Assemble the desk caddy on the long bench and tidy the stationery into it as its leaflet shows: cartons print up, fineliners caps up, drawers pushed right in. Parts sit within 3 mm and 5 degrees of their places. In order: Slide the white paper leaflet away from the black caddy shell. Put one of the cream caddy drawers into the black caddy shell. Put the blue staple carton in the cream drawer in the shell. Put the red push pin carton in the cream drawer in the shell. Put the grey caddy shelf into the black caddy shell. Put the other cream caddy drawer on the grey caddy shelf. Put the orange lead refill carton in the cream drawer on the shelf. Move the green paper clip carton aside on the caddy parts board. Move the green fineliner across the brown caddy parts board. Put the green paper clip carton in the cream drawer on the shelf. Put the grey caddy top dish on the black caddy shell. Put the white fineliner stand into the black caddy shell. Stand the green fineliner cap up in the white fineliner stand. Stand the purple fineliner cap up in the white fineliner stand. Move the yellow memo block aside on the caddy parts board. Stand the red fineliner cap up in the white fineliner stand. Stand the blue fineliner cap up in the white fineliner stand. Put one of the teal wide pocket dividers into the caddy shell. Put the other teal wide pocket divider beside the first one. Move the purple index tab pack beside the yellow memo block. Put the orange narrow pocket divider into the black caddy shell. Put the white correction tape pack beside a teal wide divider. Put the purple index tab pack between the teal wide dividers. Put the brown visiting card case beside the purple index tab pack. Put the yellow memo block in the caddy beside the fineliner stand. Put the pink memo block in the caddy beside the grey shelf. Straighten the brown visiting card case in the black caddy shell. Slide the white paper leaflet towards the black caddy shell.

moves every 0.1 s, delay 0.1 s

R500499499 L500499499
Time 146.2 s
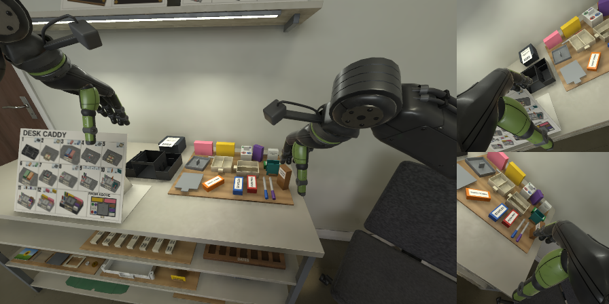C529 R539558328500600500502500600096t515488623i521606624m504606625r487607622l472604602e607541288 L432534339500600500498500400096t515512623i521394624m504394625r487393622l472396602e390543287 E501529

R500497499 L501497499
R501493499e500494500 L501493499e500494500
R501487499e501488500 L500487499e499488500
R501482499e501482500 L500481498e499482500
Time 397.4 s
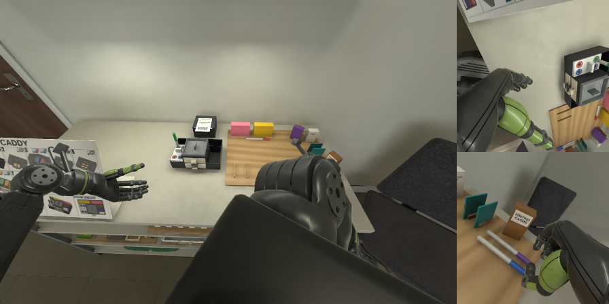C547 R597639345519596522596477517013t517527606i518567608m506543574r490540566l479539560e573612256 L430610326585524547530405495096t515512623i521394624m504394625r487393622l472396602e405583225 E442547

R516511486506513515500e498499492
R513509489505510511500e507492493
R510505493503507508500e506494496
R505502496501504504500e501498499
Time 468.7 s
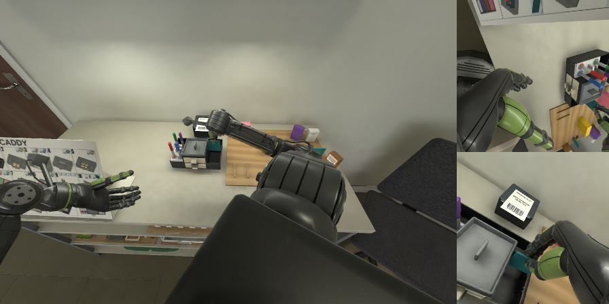C547 R485624382488599507505494600000t515539624i523553625m506553625r490543556l478542551e560599332 L426609319584520551528404492096t515512623i521394624m504394625r487393622l472396602e401586215 E442547

hold
hold
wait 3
R501498498
hold
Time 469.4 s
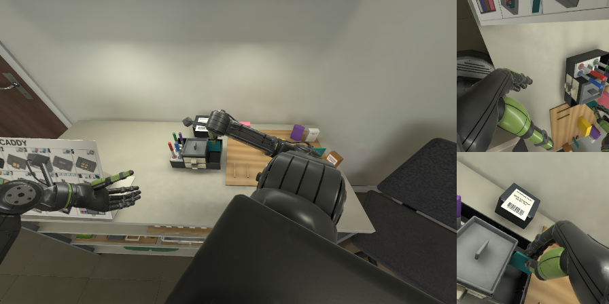C547 R485624382488599507505494600000t515539624i523553625m506553625r490543556l478542551e560600331 L426609319584520551528404492096t515512623i521394624m504394625r487393622l472396602e401586215 E442547

hold
hold
R501499499500500502500
R502499500500499503500
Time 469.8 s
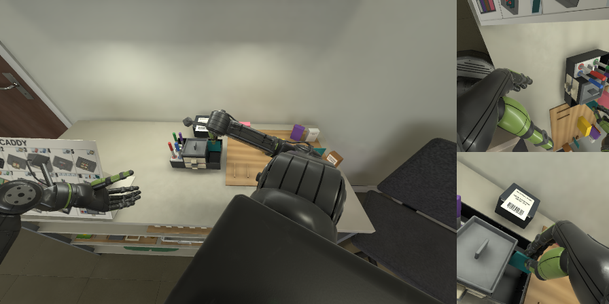C547 R485624382488599507505494600000t515539624i523553625m506553625r490543556l478542551e560600331 L426609319584520551528404492096t515512623i521394624m504394625r487393622l472396602e401586215 E442547

R502499500501499503500
R501498499
hold
hold
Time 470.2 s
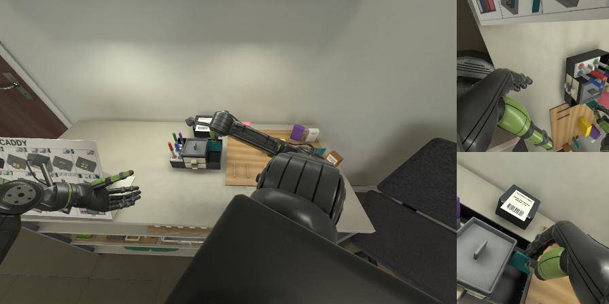C547 R485624382485599507505493600000t515539624i523553625m506553625r490543556l478542551e562600330 L426609319584520551528404492096t515512623i521394624m504394625r487393622l472396602e401586215 E442547

hold
R500499499
hold
R500500498
R500501498
R500502498
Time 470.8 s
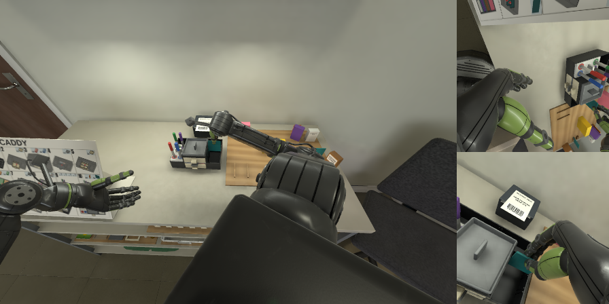C547 R485625382485599507505493600000t515539624i523553625m506553625r490543556l478542551e562600330 L426609319584520551528404492096t515512623i521394624m504394625r487393622l472396602e401586215 E442547

R500503499
R500503499500501499500
R500503499
R499501499500500499500
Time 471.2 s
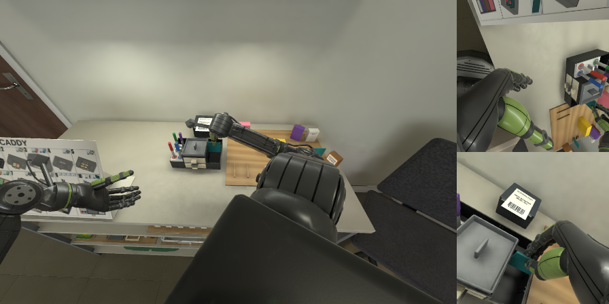C547 R485626382486599507505493600000t515539624i523553625m506553625r490543556l478542551e561601329 L426609319584520551528404492096t515512623i521394624m504394625r487393622l472396602e401586215 E442547

hold
hold
Rt501518493i499490496
R501499499
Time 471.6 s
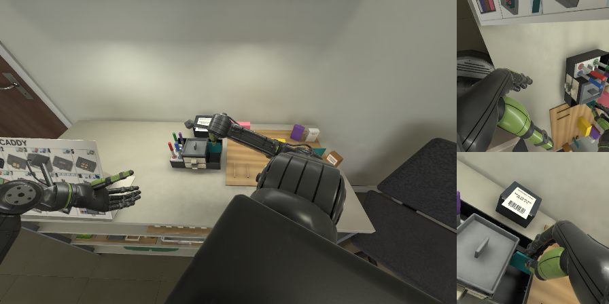C547 R485627382486599507505494600000t515539624i523553625m506553625r490543556l478542551e561601330 L426609319584520551528404492096t515512623i521394624m504394625r487393622l472396602e401586215 E442547

R500505499500499499500
R499511498500499498500
R499514498e499501499
R500514499500500499500
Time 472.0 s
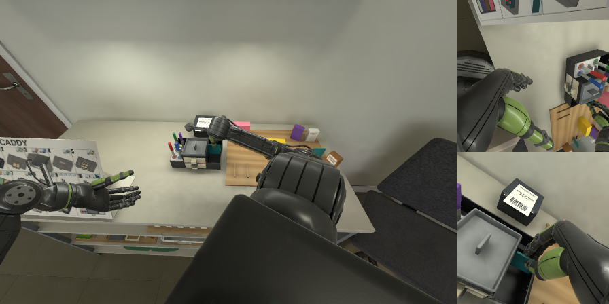C547 R485631382488599507504494600000t515539624i524553625m506553625r490543556l478542551e561601329 L426609319584520551528404492096t515512623i521394624m504394625r487393622l472396602e401586215 E442547

R500513499
R500513499
R500507499
R500502499
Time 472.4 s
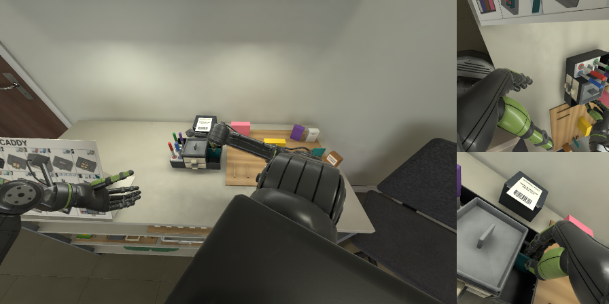C547 R485636383489599507504494600000t515539624i524553625m506553625r490543556l478542551e561603328 L426609319584520551528404492096t515512623i521394624m504394625r487393622l472396602e401586215 E442547

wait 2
Rt500514495i498493497m499494497
Rt500505498i499498499m500498499
Rt500499500i500501500m500501500
Rt500497500i500503500m500503500
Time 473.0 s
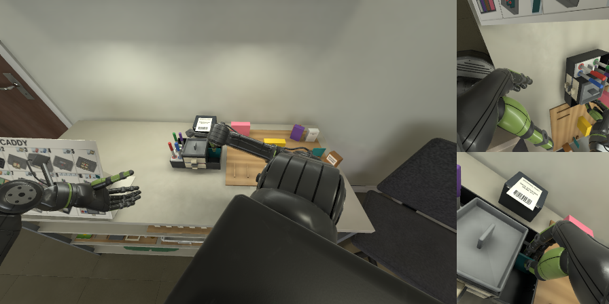C547 R485636383489599507504493600000t515538624i524553625m506553625r490543556l478542551e561603328 L426609319584520551528404492096t515512623i521394624m504394625r487393622l472396602e401586216 E442547

Rt500496500i500505500m500505500
Ri500504500
hold
Rt501500500i500503500m500502500r500498504l500500503
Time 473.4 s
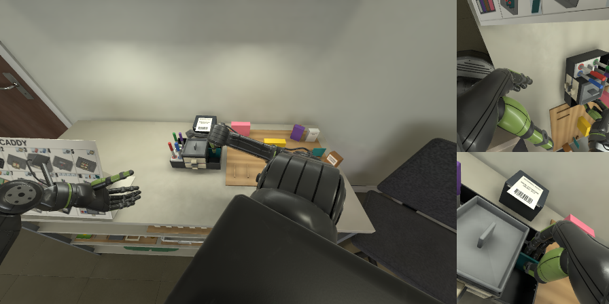C547 R485637382489599507504494600009t515534624i524558625m506558625r490543556l478542551e561603328 L426609319584520551528404492096t515512623i521394624m504394625r487393622l472396602e402586215 E442547

R500496498r500499504l500499503
R500488499r500498507l501498506
R500480499
R500476499r500500503l500500503
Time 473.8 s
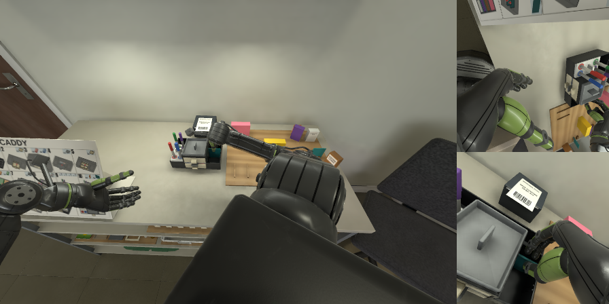C547 R485634382489599507504494600010t516534624i524560625m506559625r490541562l479540556e561603328 L426609319584520551528404492096t515512623i521394624m504394625r487393622l472396602e401586215 E442547

R500476500t499500500m500501500r500500502l500500502
R501484500r500500502
hold
Rl500499501
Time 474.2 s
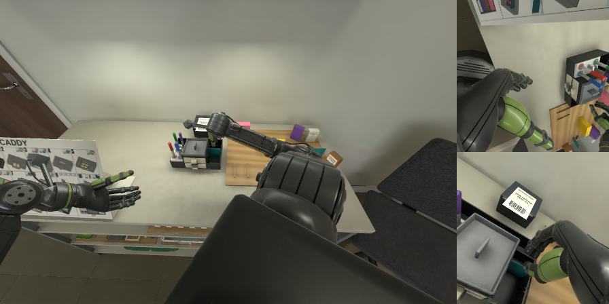C547 R485627383489599507504494600011t515534624i524560625m506560625r490541565l479539559e560600331 L426609319584520551528404492096t515512623i521394624m504394625r487393622l472396602e402586215 E442547

Rr500500501
R503498499500500499500t500497500i500503500m500503500
R516493498501500494500
R533488497502500489500
R547487497501500484500e526478499
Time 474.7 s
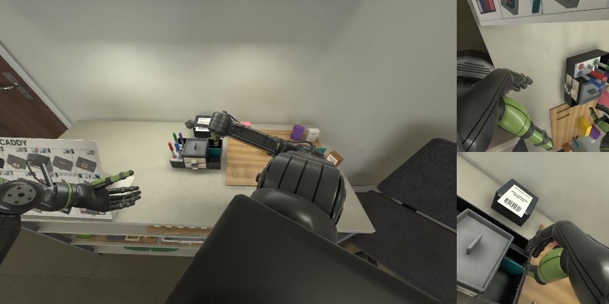C547 R490625382495600508504493600016t515532624i524563625m506562625r490540566l478539559e562599331 L426609319584520551528404492096t515512623i521394624m504394625r487393622l472396602e402586215 E442547

R556491497500500481500e528477495
R560494498498501480500
R561497499497501481500
R562499500496501485500
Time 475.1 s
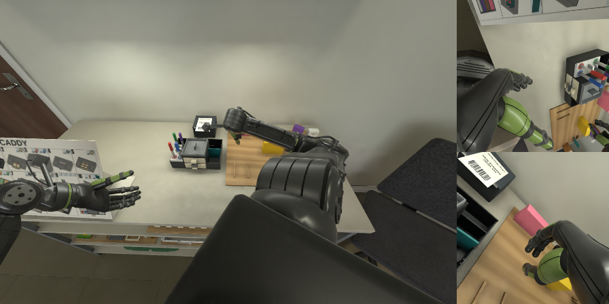C547 R515622382522597506502493600017t515531624i524563625m506563625r490540566l478539559e574591328 L426609319584520551528404492096t515512623i521394624m504394625r487393622l472396602e401586215 E442547

R563499500495501489500
R563498501494501492500
R563498502494501493500e521497470
R563500501494501494500e519496470
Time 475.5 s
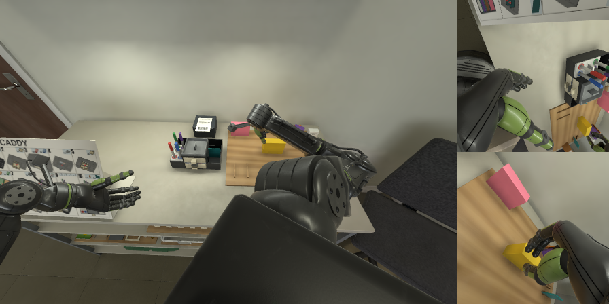C547 R543622382536593498503501600017t515531624i524563625m506563625r490540566l478539559e584591315 L426609319584520551528404492096t515512623i521394624m504394625r487393622l472396602e401586215 E442547

R563502500495501496500e511507468
R562501498497500498500e505516466
R564500497498500500500e502517467
R565500496501500504500
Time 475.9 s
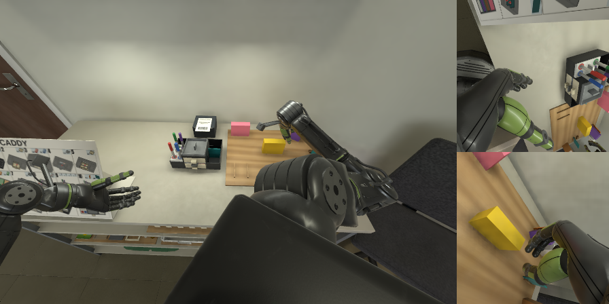C547 R571622382541591491503508600017t515531624i524563625m506563625r490540566l478539559e590593301 L426609319584520551528404492096t515512623i521394624m504394625r487393622l472396602e401586215 E442547

R564500496503500507500e500511471
R560504495504500507500e495514477
R551509496505500506500
R540510497505500504500
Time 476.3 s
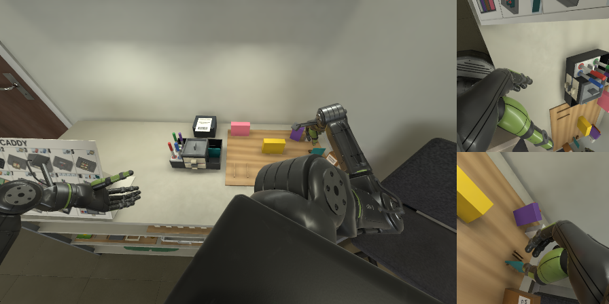C547 R597624381531595495503505600017t515531624i524563625m506563625r490540566l478539559e589599289 L426609319584520551528404492096t515512623i521394624m504394625r487393622l472396602e401586215 E442547

R530508498504500502500
R516504499
R505501499501500500500
hold
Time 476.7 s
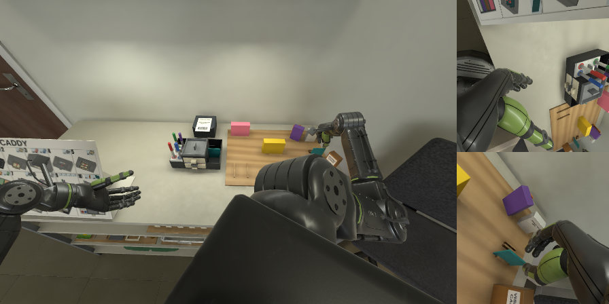C547 R608628381528596499503500600017t515531624i524563625m506563625r490540566l478539559e589599285 L426609319584520551528404492096t515512623i521394624m504394625r487393622l472396602e401586215 E442547

hold
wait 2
R499499500
R498499500
hold
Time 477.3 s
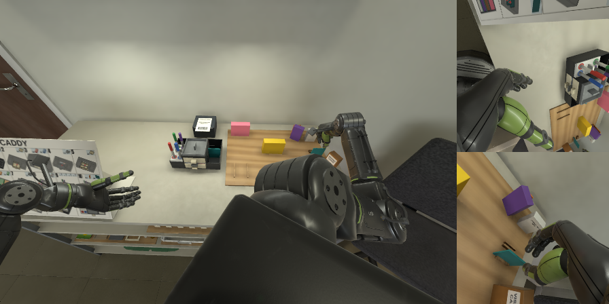C547 R608628381528596499503500600017t515531624i524563625m506563625r490540566l478539559e589600285 L426609319584520551528404492096t515512623i521394624m504394625r487393622l472396602e401586215 E442547

hold
hold
R500506500
R500514501
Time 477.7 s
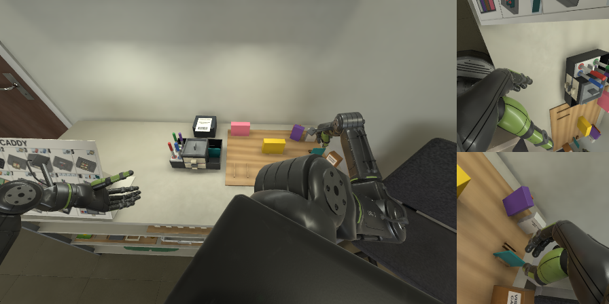C547 R608628381528596499503500600017t515531624i524563625m506563625r490540566l478539559e589600285 L426609319584520551528404492096t515512623i521394624m504394625r487393622l472396602e401586215 E442547

R500520501
R500521500
R500513499
hold
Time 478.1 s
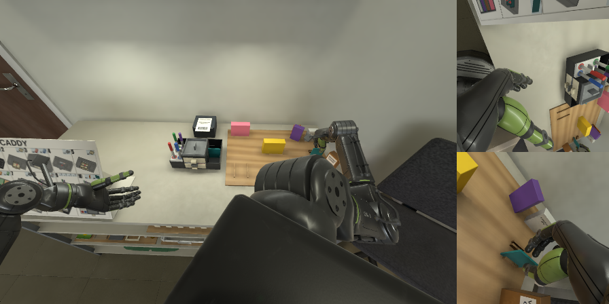C547 R608637382528596499503500600017t515531624i524563625m506563625r490540566l478539559e587602284 L426609319584520551528404492096t515512623i521394624m504394625r487393622l472396602e401586215 E442547

hold
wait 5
Rt500505500i500496500m500496500
hold
Ri499495500
